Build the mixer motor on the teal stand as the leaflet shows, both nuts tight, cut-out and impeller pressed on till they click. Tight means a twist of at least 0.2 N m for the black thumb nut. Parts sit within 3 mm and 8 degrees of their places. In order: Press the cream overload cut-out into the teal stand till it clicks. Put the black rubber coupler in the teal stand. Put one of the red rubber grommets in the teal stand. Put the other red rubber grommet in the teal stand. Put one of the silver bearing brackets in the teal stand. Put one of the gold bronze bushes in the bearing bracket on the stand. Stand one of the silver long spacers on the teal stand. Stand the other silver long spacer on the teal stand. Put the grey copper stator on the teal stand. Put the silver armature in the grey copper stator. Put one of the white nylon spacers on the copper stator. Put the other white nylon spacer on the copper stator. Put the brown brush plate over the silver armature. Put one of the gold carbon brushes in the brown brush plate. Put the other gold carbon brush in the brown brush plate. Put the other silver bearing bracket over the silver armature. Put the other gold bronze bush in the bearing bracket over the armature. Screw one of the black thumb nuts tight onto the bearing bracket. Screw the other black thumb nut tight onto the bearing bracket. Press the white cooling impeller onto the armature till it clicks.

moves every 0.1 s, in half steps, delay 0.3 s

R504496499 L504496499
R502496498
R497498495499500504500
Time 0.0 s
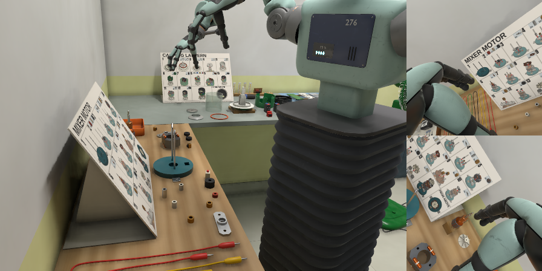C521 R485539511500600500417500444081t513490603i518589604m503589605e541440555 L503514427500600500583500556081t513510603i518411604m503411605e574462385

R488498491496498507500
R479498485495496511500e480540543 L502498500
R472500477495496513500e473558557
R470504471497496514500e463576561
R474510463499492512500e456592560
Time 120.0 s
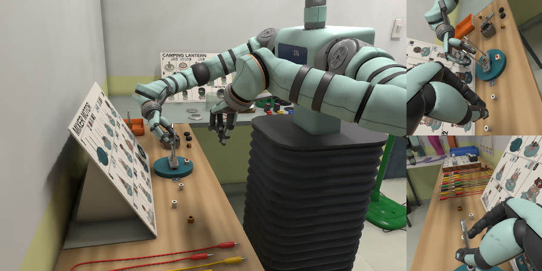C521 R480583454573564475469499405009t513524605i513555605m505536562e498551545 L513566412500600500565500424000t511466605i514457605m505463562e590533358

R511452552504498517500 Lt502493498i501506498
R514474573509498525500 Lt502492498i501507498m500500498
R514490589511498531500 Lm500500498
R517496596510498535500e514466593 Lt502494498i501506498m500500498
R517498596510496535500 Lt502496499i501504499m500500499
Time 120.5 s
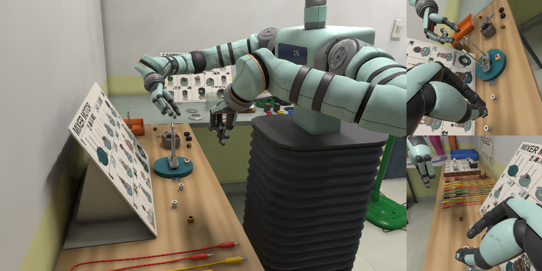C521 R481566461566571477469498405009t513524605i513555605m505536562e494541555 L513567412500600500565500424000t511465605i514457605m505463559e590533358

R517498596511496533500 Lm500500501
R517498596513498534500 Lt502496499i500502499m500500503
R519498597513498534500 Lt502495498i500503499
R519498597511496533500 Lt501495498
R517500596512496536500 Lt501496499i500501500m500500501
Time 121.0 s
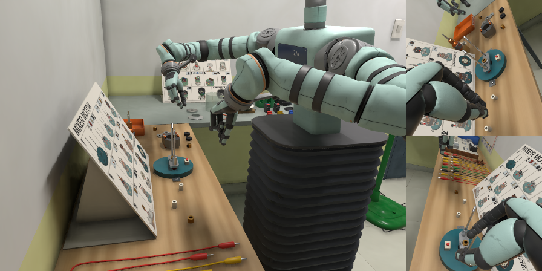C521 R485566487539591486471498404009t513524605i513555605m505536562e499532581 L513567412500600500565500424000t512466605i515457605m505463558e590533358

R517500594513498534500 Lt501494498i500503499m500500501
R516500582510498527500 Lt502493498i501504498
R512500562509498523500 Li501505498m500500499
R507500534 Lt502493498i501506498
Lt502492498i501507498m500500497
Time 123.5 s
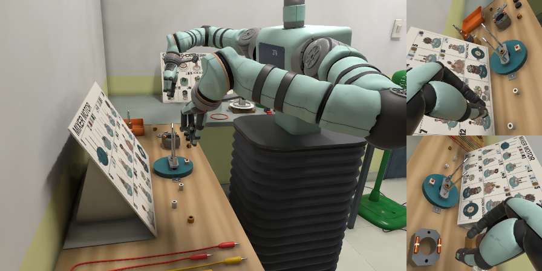C521 R471567516500600501474501403009t513524605i513555605m505536562e503517606 L495567409500600500565500424000t511465605i514457606m505463560e572533355

hold
hold
R476504488497506497500t500499500i500502500
R452510477493512496500t500498500
R433516468491516494500
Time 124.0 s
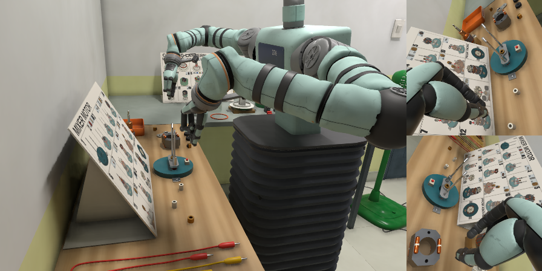C521 R472566516500600500474500403009t513524605i513555605m505536562e503517606 L496566409500600500565500424000t511465605i514457606m505463560e573533355

R421518461489518493500
R415520458489520493500
R413520458489522493500
R413520458487522495500
R413520460487522495500
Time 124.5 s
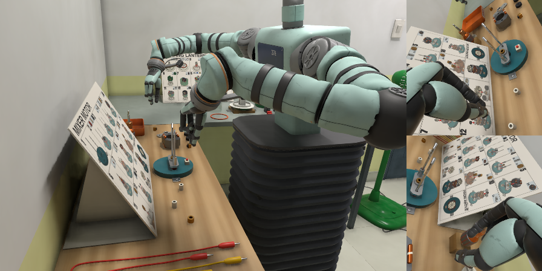C521 R457570509505600494464496407012t513522605i513556605m505536562e495525599 L496566409500600500565500424000t511465605i514457606m505463560e573533355

R413520460489522495500
R413522458489522495500
R419526461489522495500
R431536468489520495500
R459560482490516498500
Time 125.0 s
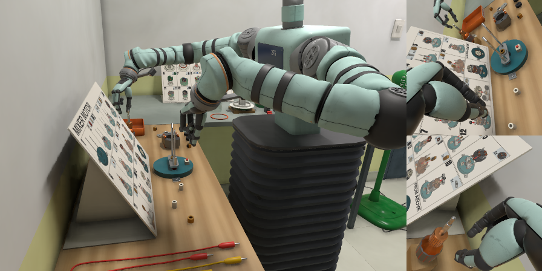C521 R430577496511597480444490418012t513522605i513556605m505536562e485535583 L496566409500600500565500424000t511465605i514457606m505463560e573533355

R487582495492514500500
R498578502494512501500
R501562504496508501500
R503534503
hold
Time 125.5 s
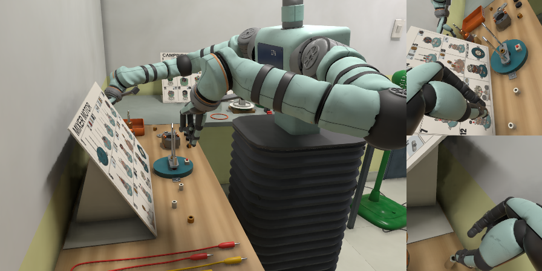C521 R418591489512595470432486428012t513522605i513556605m505536562e481546569 L496567409500600500565500424000t511465605i514457606m505463560e573533355

hold
hold
hold
hold
hold
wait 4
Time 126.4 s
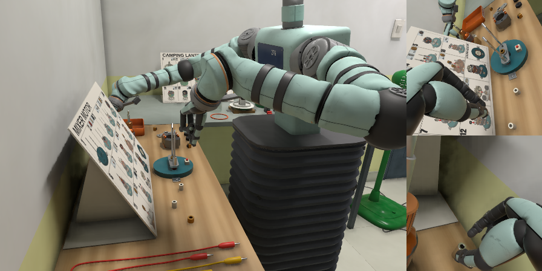C521 R418600490511594468430484430012t513522605i513556605m505536562e483551568 L496566409500600500565500424000t511465605i514457606m505463560e573533355

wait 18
R500498500
R497506495
R494516490
R494526492
R495532495
R498526498
R502514500
R502504500
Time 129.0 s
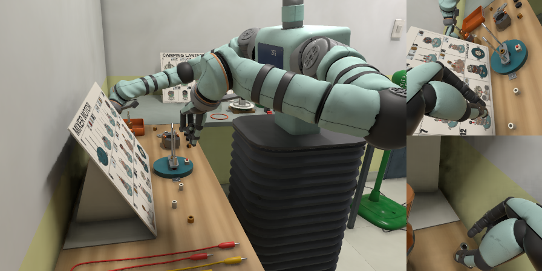C521 R416604488511594468430485430012t513522605i513556605m505536562e483553564 L496567409500600500565500424000t511465605i514457606m505463560e573533355

hold
hold
Rt500505500i499498500
Rt500507500i500495500
hold
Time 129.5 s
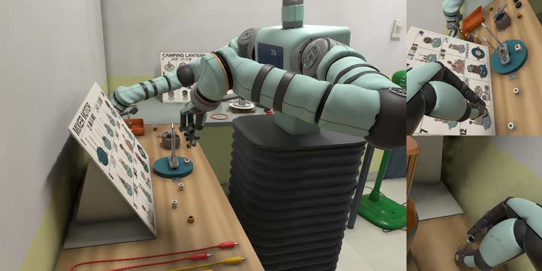C521 R416608488511594468430485430012t513522605i513556605m505536562e484556561 L496566409500600500565500424000t511465605i514457606m505463560e573533355

Rt500506500i500495500
Rt500506500i500495500
Ri500495500
Rt500504498i500496498
Rt500506497i501494497m500500498
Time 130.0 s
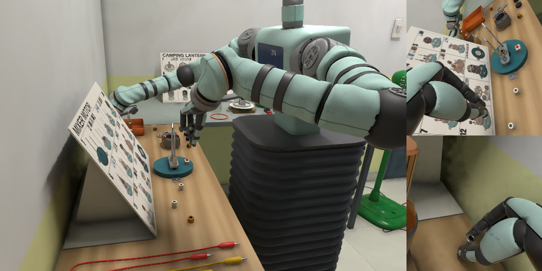C521 R416608488511594468430484430003t513529605i513552606m505536562e484556561 L496566409500600500565500424000t511465605i514457606m505463560e573533355

Rm500500497
Rt501509498i501492499
Ri501493499m500500497
hold
hold
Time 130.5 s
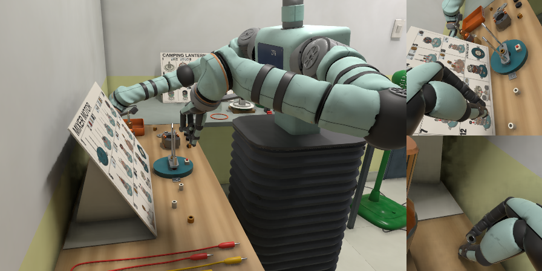C521 R415608488511594468430485430001t512529604i513550605m505536560e484556561 L496567409500600500565500424000t511465605i514457606m505463560e573533355

Rm500500498
hold
hold
hold
R504488501
